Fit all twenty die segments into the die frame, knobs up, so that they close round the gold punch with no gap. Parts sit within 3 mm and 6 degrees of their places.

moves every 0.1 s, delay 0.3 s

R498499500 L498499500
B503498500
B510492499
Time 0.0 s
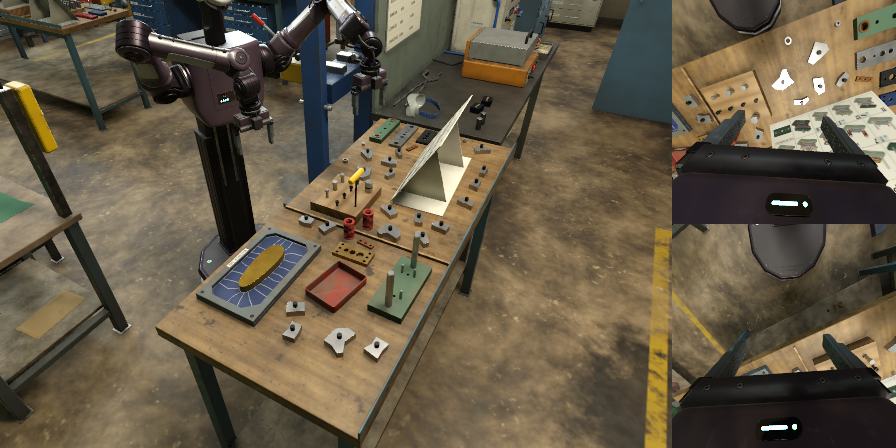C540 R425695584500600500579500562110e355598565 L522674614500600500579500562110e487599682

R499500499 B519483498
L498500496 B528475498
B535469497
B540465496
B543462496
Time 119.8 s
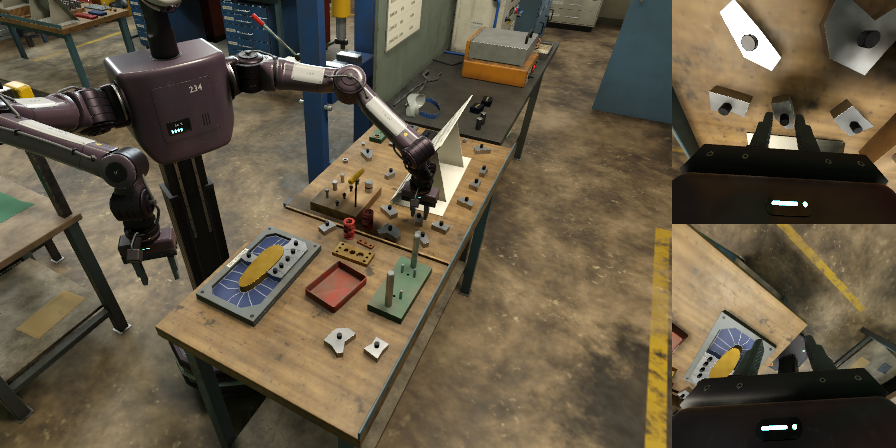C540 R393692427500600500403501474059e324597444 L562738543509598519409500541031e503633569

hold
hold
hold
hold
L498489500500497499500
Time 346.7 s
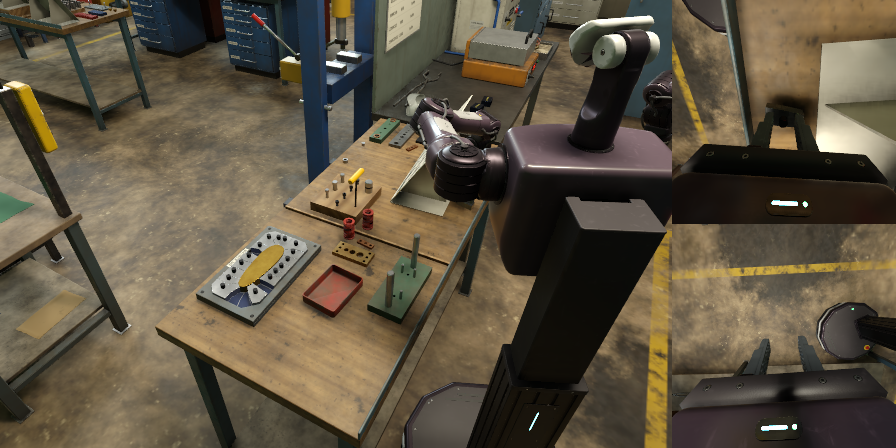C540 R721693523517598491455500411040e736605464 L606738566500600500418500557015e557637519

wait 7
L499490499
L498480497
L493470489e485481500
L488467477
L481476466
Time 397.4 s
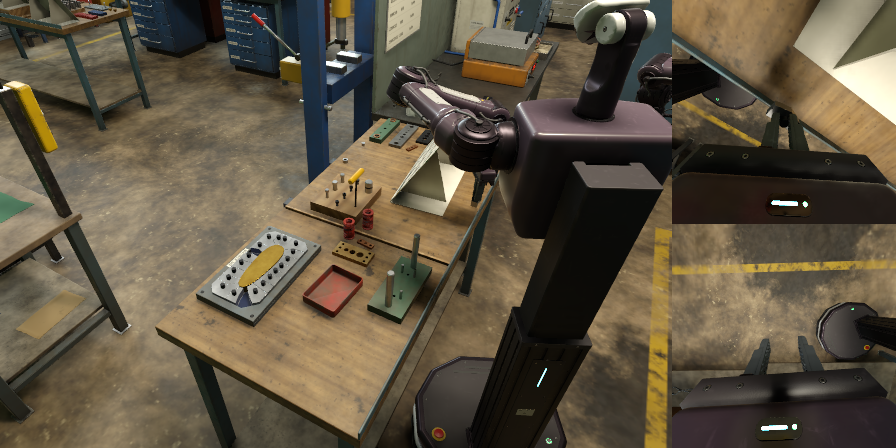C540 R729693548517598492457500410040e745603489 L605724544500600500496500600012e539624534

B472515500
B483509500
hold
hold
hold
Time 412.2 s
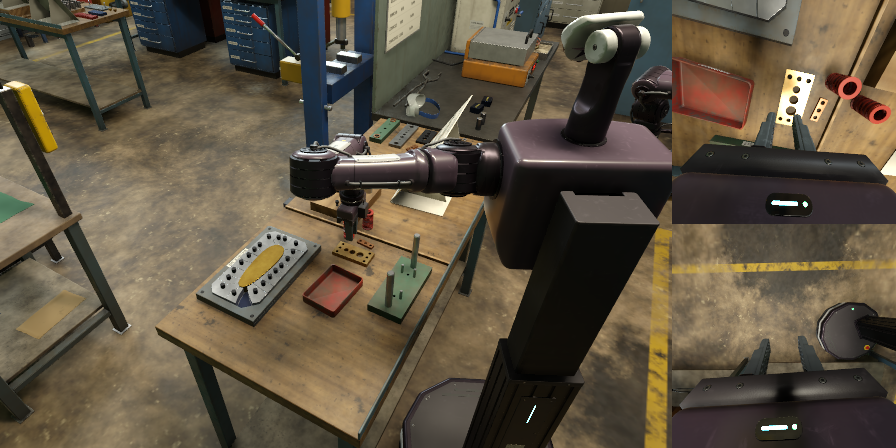C540 R718693531517598492457500410040e734603472 L509720499500600500531500595026e484625436

L539499515500482500504
L539500517500482500500
L539501518500482500500
L538501516500481500500e511513547
L538500514500481500500
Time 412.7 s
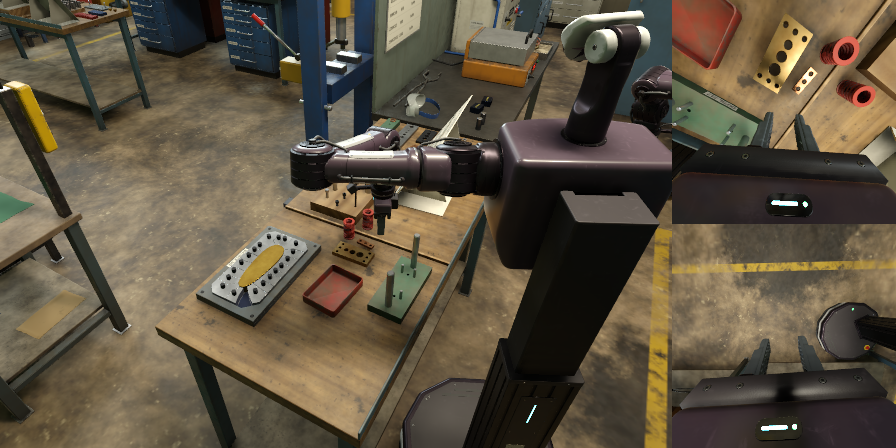C540 R718693531517598492457500410040e734603472 L531720507500600500497500600030e484632457

L540499513500482500500e518504546
Re499501502 L541498512500482500505e522497548
L542499510500482500500e526491547
Re499502501 L542501508500482500500e530488545
L542502508501482499500e533483543
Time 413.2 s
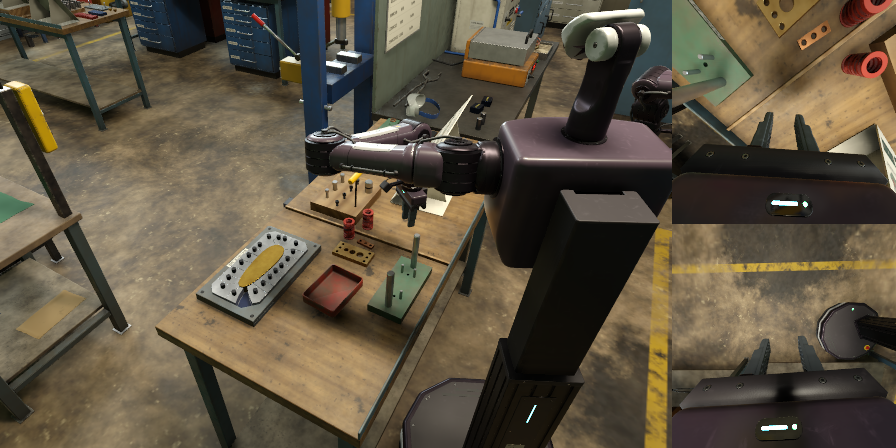C540 R718693531517598492457500410040e734603472 L553720516500600500462500593030e493636483

L540502509500482500500e536482539
Re498498503 L539499508500482500497e539481535
L537501506500483500500e537489528
Re498503502 L531501505500485500500e531494521
L526499505500488499500e527493516
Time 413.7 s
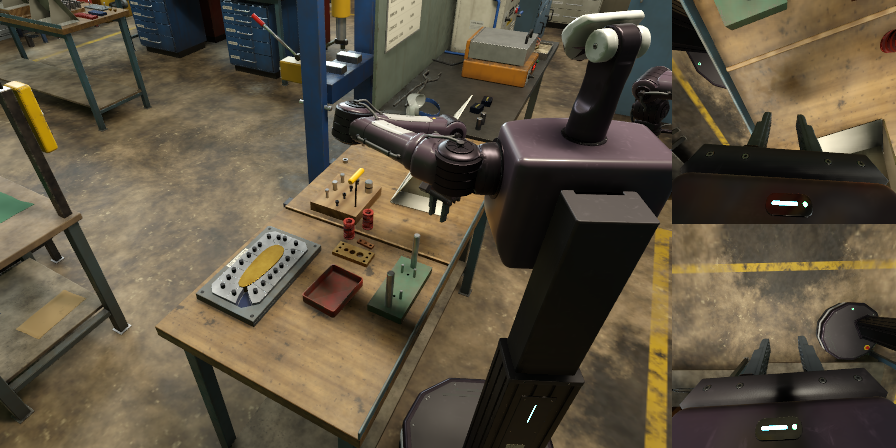C540 R718693531517598492457500410040e734603472 L576721522500600500433500574035e512627506

L518501503501492499500
L510502501500496499500
L504499500500498499500
L500499499
hold
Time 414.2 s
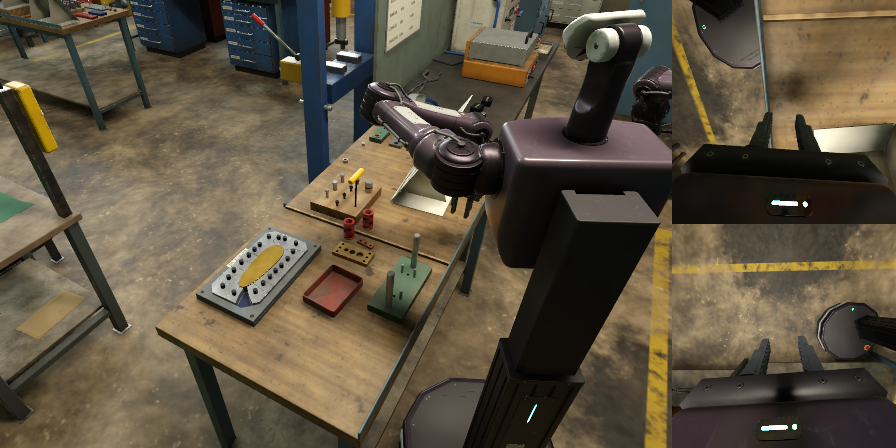C540 R718694531517598492457500410040e734603472 L591722525500600500418500557032e524625514

hold
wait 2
L498500500
L497500500
hold
hold
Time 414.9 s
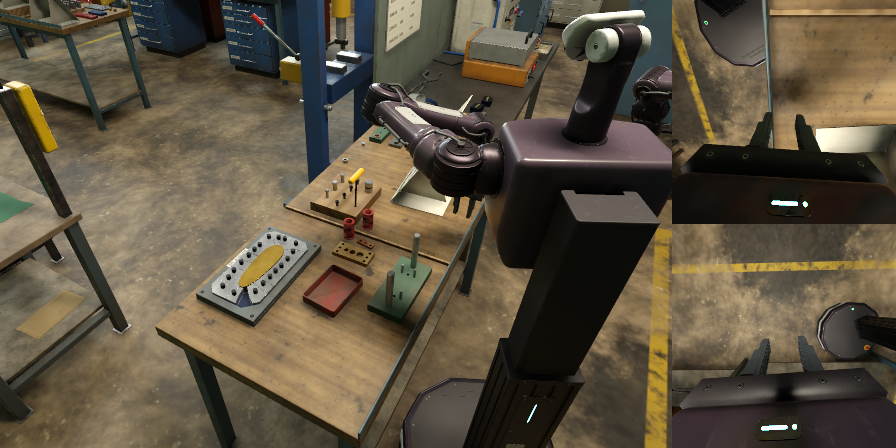C540 R718693531517598492457500410040e734603472 L592722525500600500418500557032e524625514

L499500499
hold
B501499500
B505497500
B511495500
B517491500
B523488500
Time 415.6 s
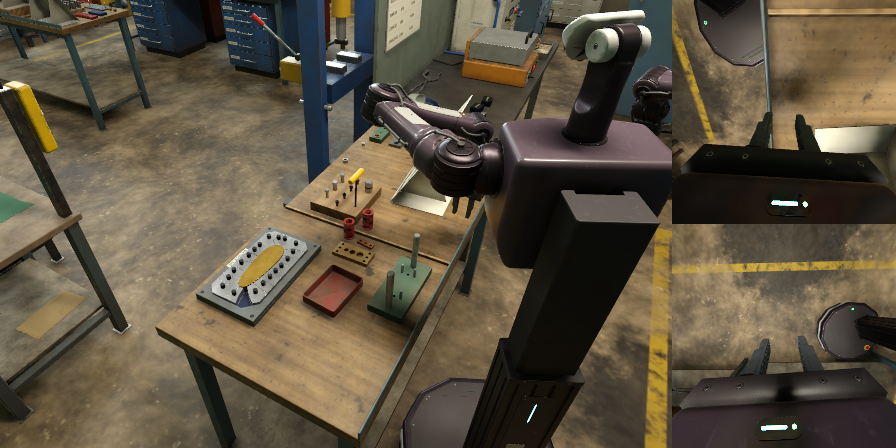C540 R718693531517598492457500410040e734603473 L591722526501600500418500557032e524625515

B529485499
B533483499
B537480499
B541479500
B544477500
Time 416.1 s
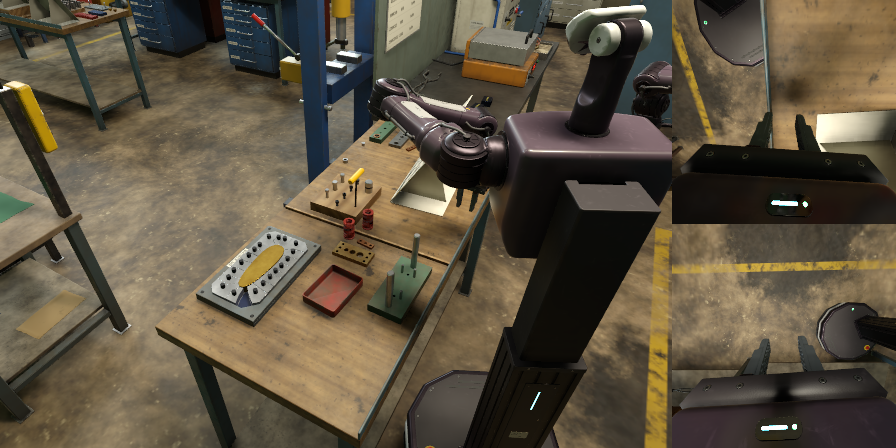C540 R725693543517598492457500410040e742603486 L598722538501600500418501557032e532625528

B546476499
B548475499
B548475499
B548474500
B548474500
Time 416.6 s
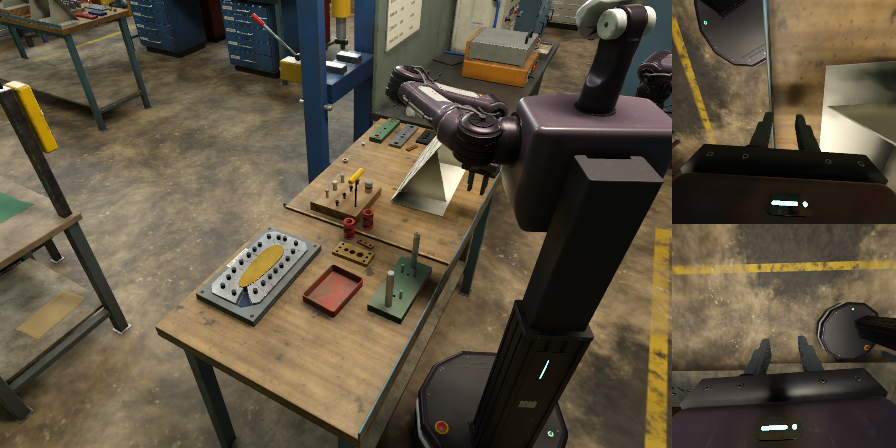C540 R740693566517598492457500410040e756603510 L613722561501600500418501557032e547625552

B547475499
B544477499
B542479499
B538480500
B534482500
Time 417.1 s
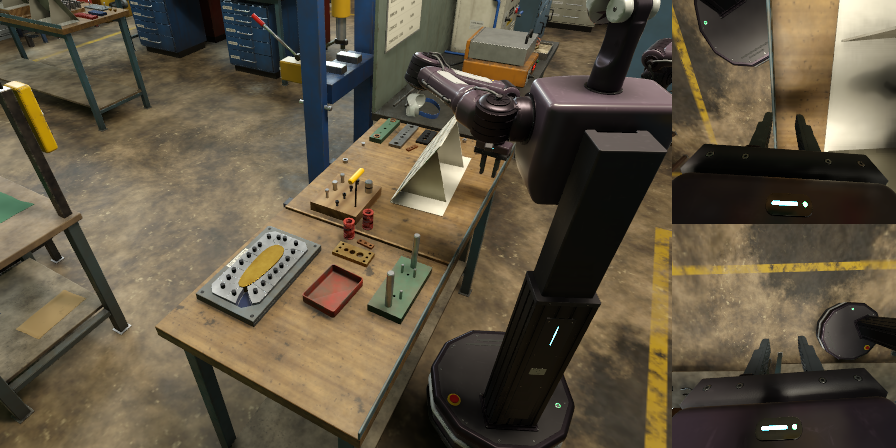C540 R756694591517598492457500410040e772603534 L629722587500600500418500557032e562625578

B529485500
B524488499
B518490499
B512493500
B507497500
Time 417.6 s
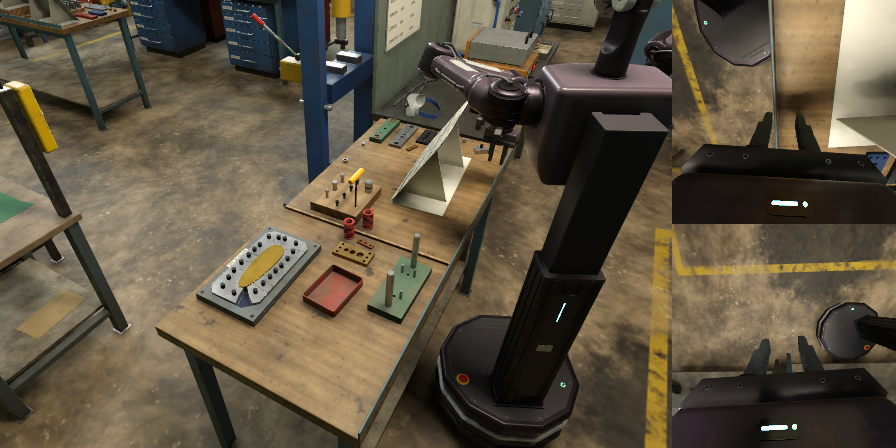C540 R767694610517598492457500410040e783603551 L640722605500600500418500557032e573625595

hold
hold
hold
hold
hold
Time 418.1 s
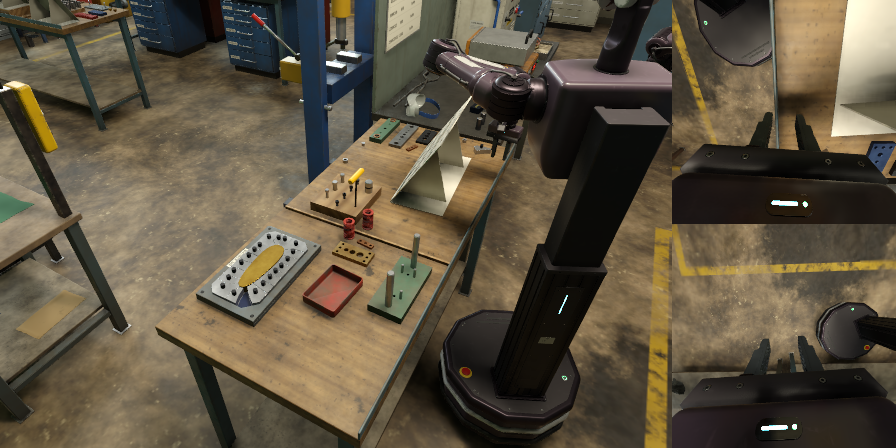C540 R770693614517598492457500410040e785603555 L643722610500600500418500557032e575625599

L501501508500499500500
L501502517500497500500
L503502527500495500500
L504501536500494500500
L506502540500493500500
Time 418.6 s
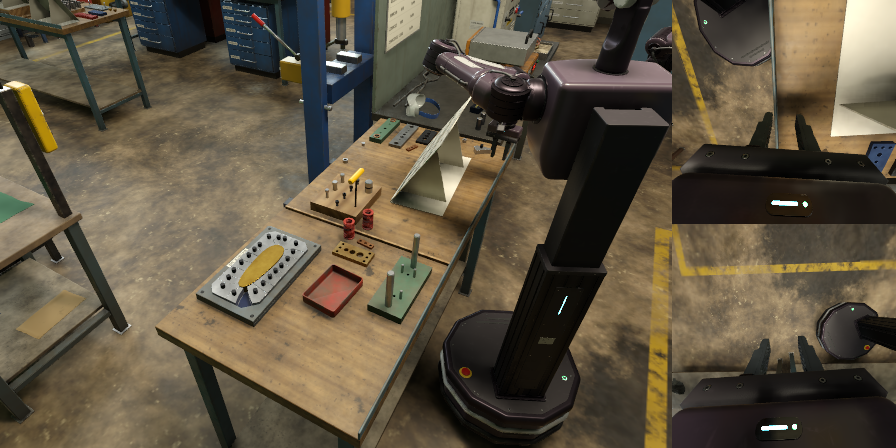C540 R770693614517598492457500410040e784603555 L643722612500600500417500556032e576626599

R499499499 L507504541501493500500e522502509
Re498499503 L504505541501493500500
L500505540500493500500e523504507
L496506540500493500500
L494506540501494500500
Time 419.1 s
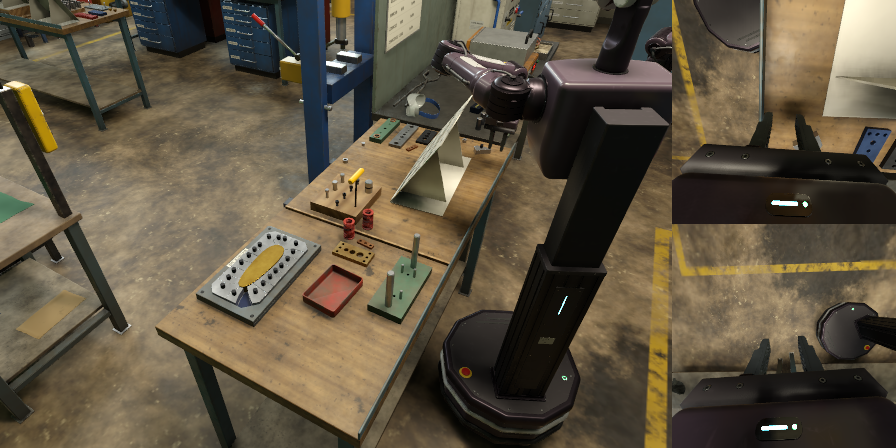C540 R770693614517598492457500410040e785602555 L646724634500600500411500546032e586627604

L491514533501495500500
L490518527501496500500
L491521515501497500500
L495522504
L497517500
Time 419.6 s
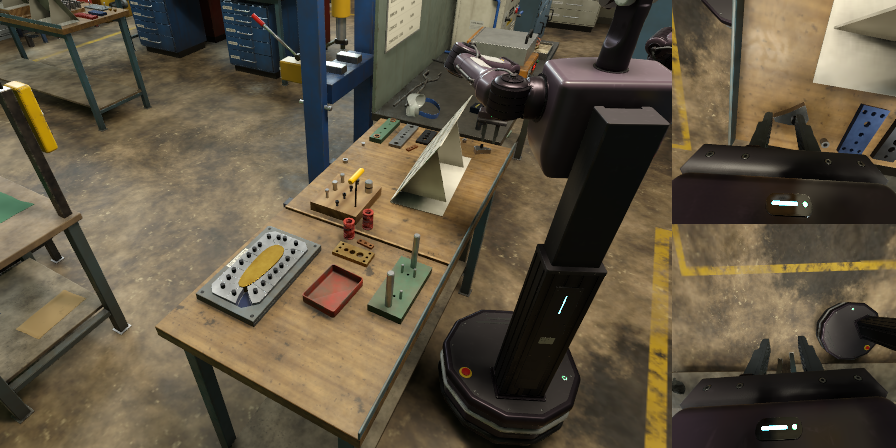C540 R770693614517598492457500410040e785602555 L643730655500600499406500535032e597632606

L498509499
L499503498
hold
hold
hold
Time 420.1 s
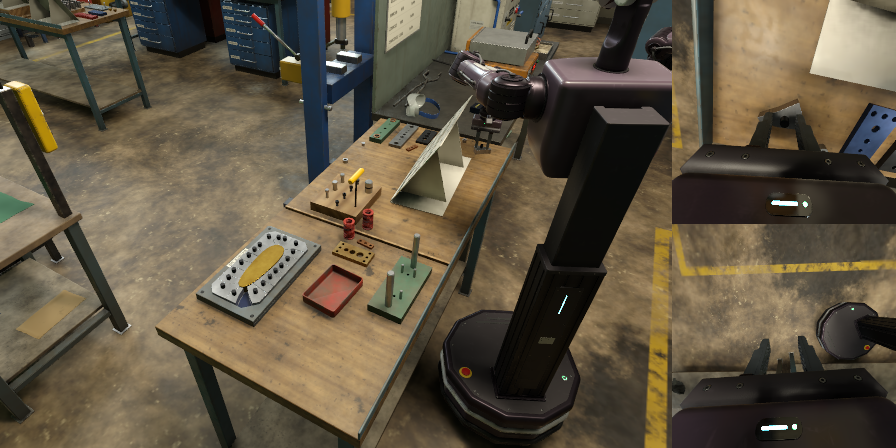C540 R769693614517598492457500410040e785602555 L642739658500600500406500533032e598637606

hold
hold
hold
hold
L499500499500500500468
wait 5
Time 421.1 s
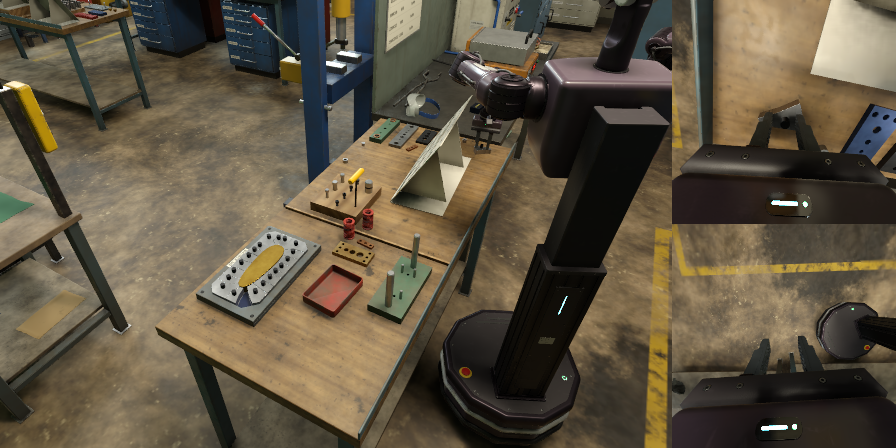C540 R769693614517598492457500410040e785602555 L642739658500600500406500533032e599637606

hold
hold
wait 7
L499492498
L501482496
L503471493
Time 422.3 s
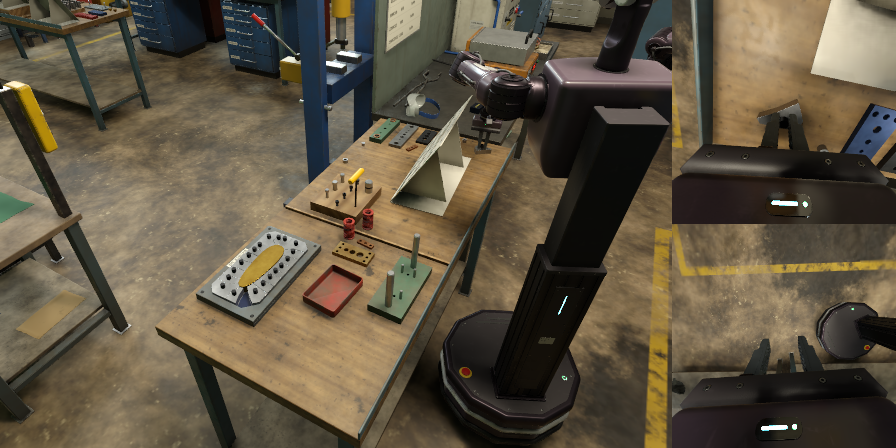C540 R769693614517598492457500410040e785602555 L642739658500600500406500533012e598637606

L505467485
L507474474500501500500
L507485465500502500500
L506492461500502500500e486495497
L504494461500502499500
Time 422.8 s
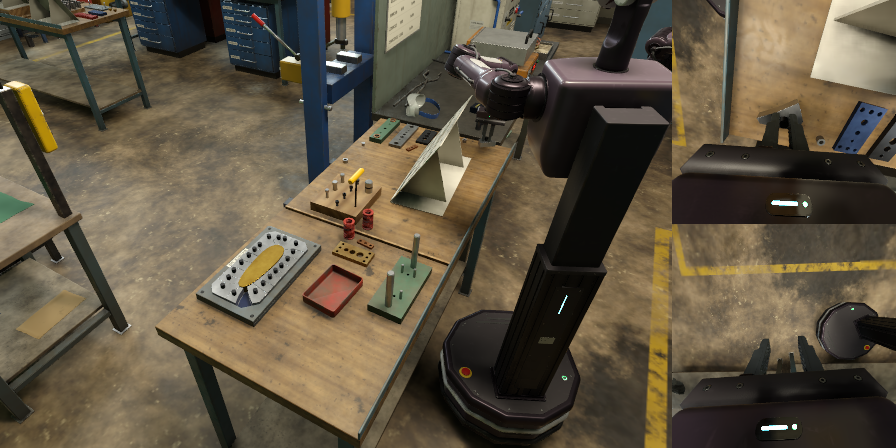C540 R770693614517598492457500410040e785602555 L645726651500600500406500534012e592630605

L498496461499502499500e485495495
Re498498504 L492496461499502500500e485489495
L488498462500502500500
L486499463e482498492
L489497471500501500500
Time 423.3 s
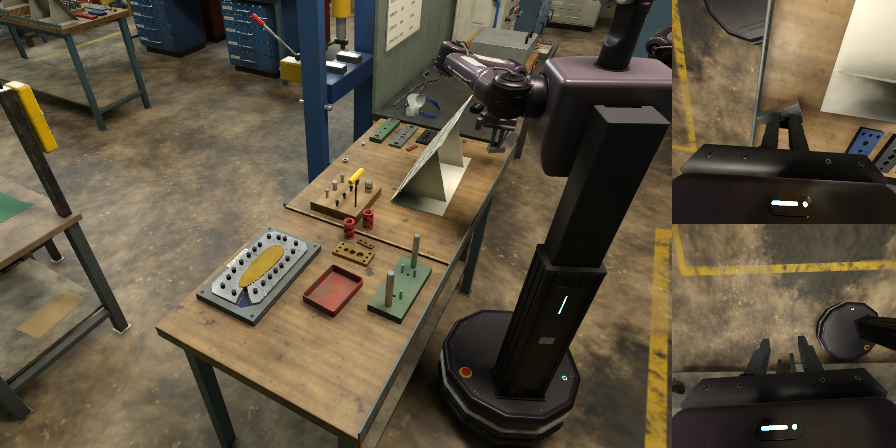C540 R769693614517598492457500410040e785602555 L645724630500600500407500538012e583626602

L491499477
L494498484499501500500
L495498489
hold
hold
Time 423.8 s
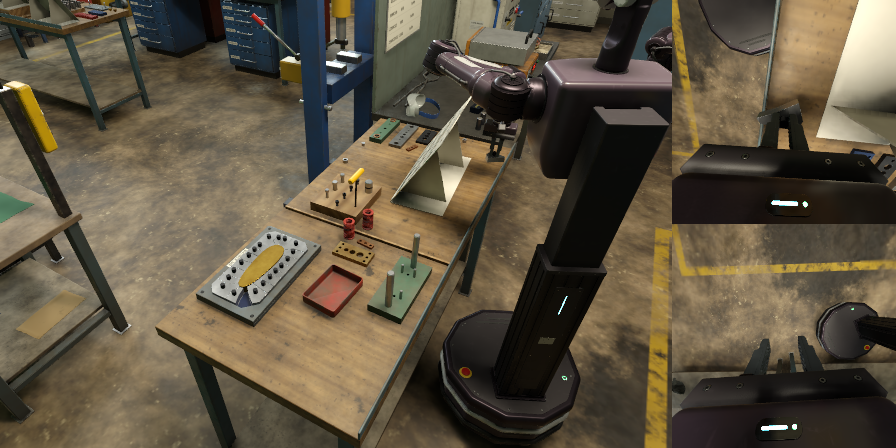C540 R769693614517598492457500410040e784603555 L640723615500600500408500539012e574626599

hold
B498501500
B492504500
B483509500
B474514500
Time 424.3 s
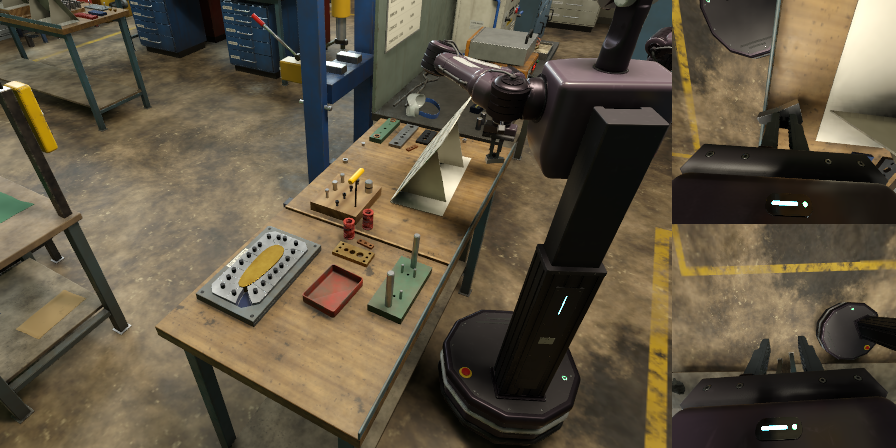C540 R769694614517598492457500410040e784603555 L640723614500600500408500540012e574626598

B466518500
B459521501
B454524501
B449527500
B445529500
